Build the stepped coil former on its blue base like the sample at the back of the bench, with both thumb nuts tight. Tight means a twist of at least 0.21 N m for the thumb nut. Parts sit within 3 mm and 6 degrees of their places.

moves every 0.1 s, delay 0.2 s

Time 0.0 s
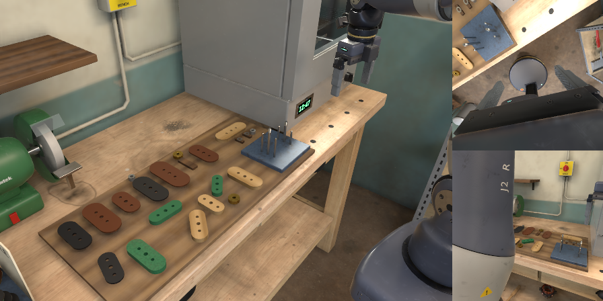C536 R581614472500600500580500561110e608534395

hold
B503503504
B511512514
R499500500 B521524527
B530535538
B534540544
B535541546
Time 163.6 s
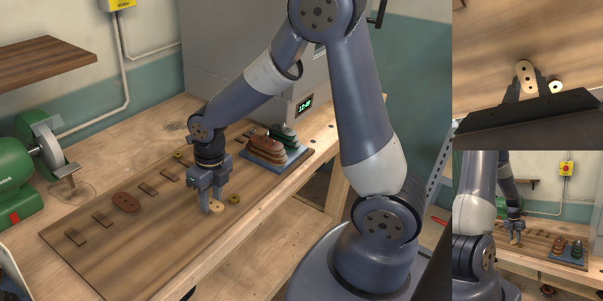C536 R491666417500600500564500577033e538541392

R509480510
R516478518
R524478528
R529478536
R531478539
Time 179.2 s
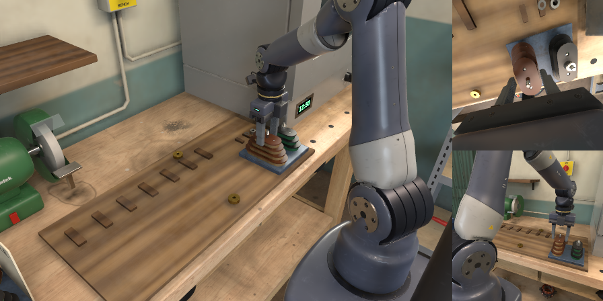C536 R528649465500600500564500577052e558539406

R499475513500512500500
R497484517500516500500
R496496518500518500478
R496505518500519500500
R496508517500519500500
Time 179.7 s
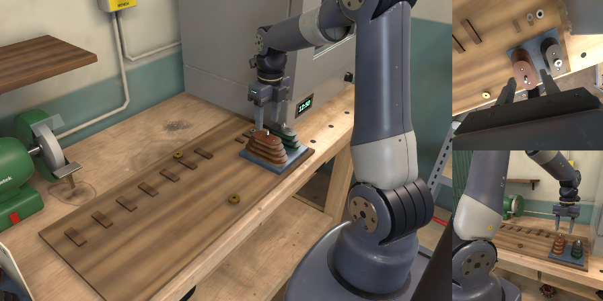C536 R527640470500600500575500566052e559538405

R496509517500520500500
R497509517501520501500
R497510516501519501500
R497511516500519500500
R497510516500519500500
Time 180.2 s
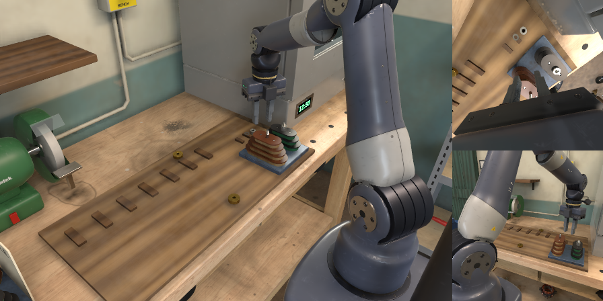C536 R525644480500600500594500534030e556543413

R498509517500520500500
R498510516500519500500
R497511516501519500500
R496512517501519500500
R496512518500519500500
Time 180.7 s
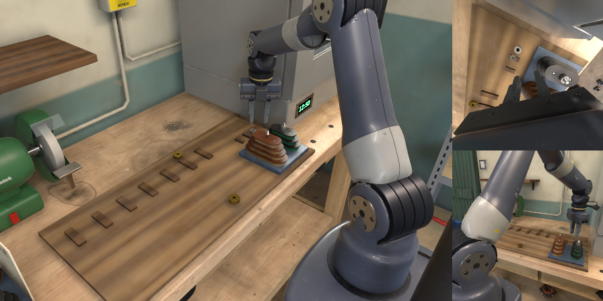C536 R523650489500600499600500497030e553549422

R497515518500519500500
R497516517501517500500
R499515512501511500500
R500512506500505501500
R501506502
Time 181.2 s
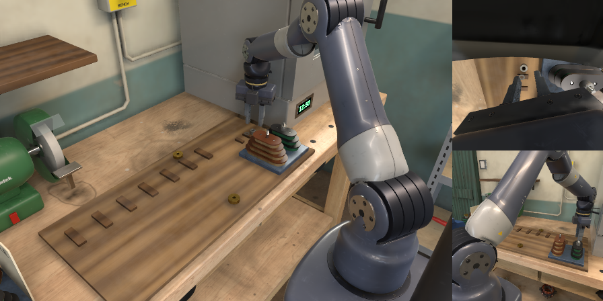C536 R521657499500600500593500463030e549557431

R501502500
hold
hold
hold
R500506499
R499512499
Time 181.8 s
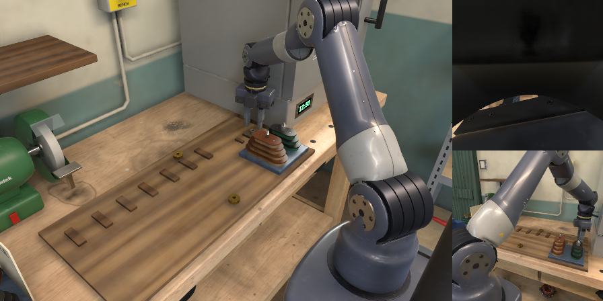C536 R521661501499600500591500459030e549559434

R499512499
R500508500
hold
hold
R501499499500500500470
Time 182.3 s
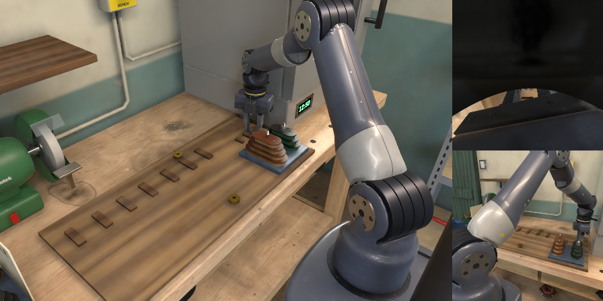C536 R521666501500600499591500459030e548561435

hold
hold
hold
hold
hold
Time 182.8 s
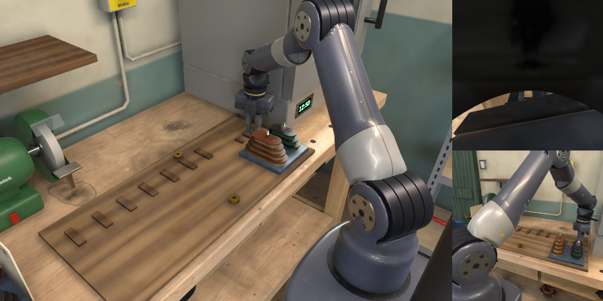C536 R521666501500600499591500459016e548561435

R500493499
R501486497501499500500
R503480492501493500500
R505478486500487500500
R505480482499484500500
R503484482499483500500
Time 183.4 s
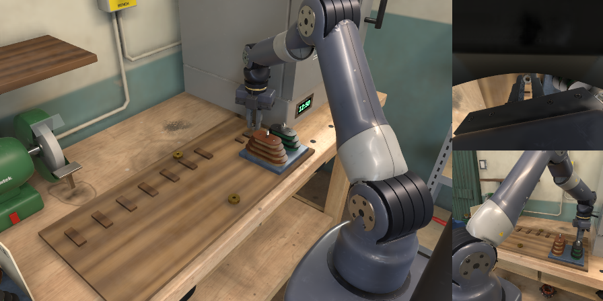C536 R522660499500600500594501466016e549558432

R502486483500482500500
R503486482500481500500
R504487482500482499500
R503488483500482500500
R503488485500482500500
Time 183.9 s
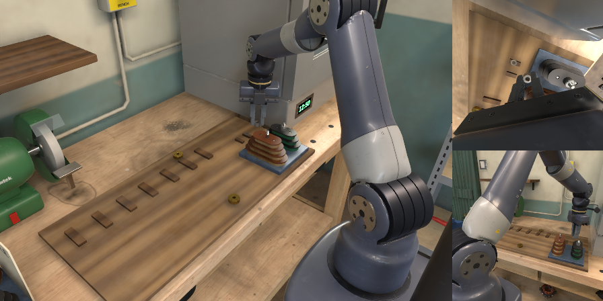C536 R523651489500600500600500499016e552550423

R504487485500482500500
R504488485500482500500
R503488484500482500500
R503488484499482500500
R504487483499481500500
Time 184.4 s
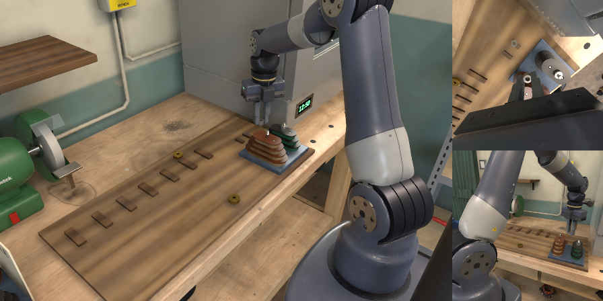C536 R525645481500600500595500532016e555544415

R504488483500481500500
R504489482500482500500
R505491482500482500500
R505494483500483500500
R504498485500486500500
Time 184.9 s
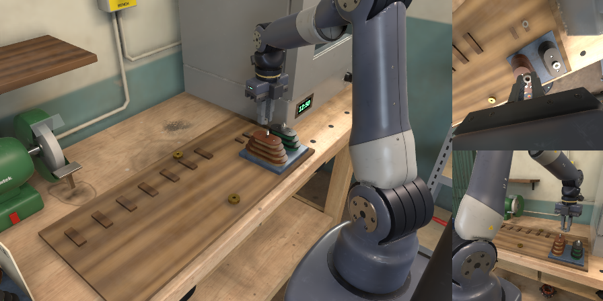C536 R527639472500600500578500563016e558539406

R503500488500490500500
R502501493500494500500
R501502497
R501502500
R501502500
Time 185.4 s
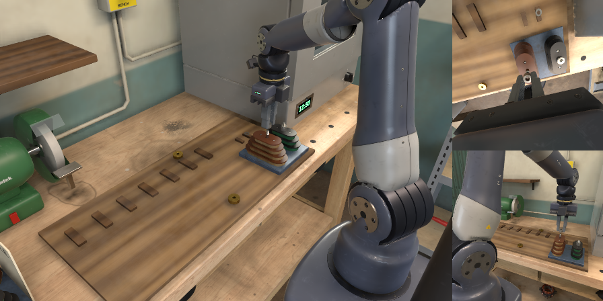C536 R528638466500600500563500577016e561536400

hold
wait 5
R500501500
R500502500
R501503499
R501504499
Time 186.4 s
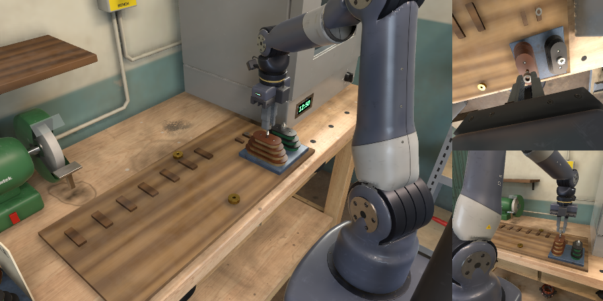C536 R528639466500600500563500577016e560537401

R500504500
R500504500
hold
hold
R500500500
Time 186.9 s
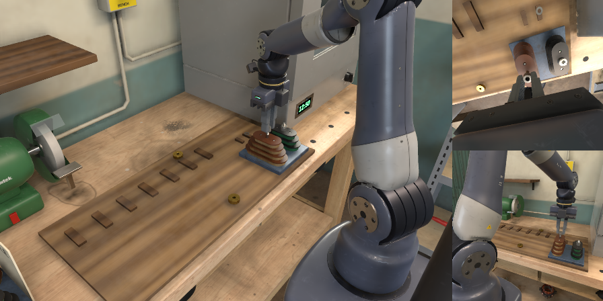C536 R528641466500600500563500577016e560537402

hold
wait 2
R501504500
R501509500
R500510500
R500509499500500500515
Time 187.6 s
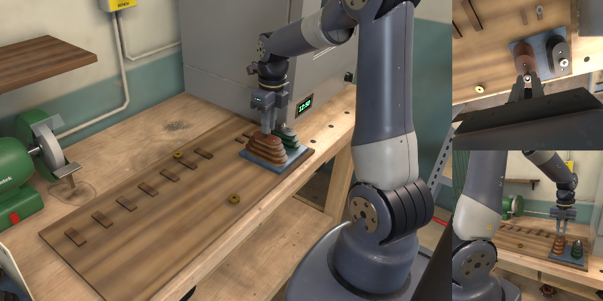C536 R528643466500600500563500577016e560537402

R500505499500500500511
hold
R500500500
hold
hold
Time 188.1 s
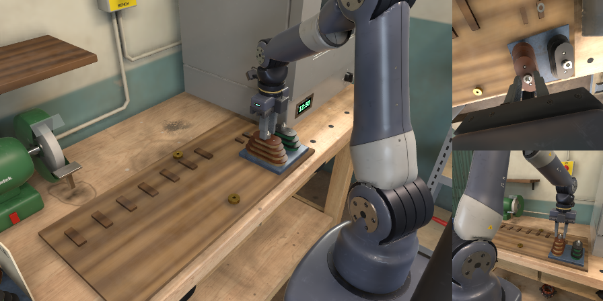C536 R528646466500600500563500577027e559538404

hold
R501494499
R501488500
R500483504
R497482509
R493490520
R489503530
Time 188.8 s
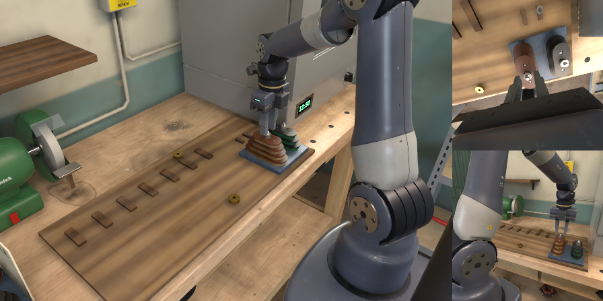C536 R528642466500600500563500577027e560537402

R486517536
R485526538
R485529538
R485528536501501500500
R488526530
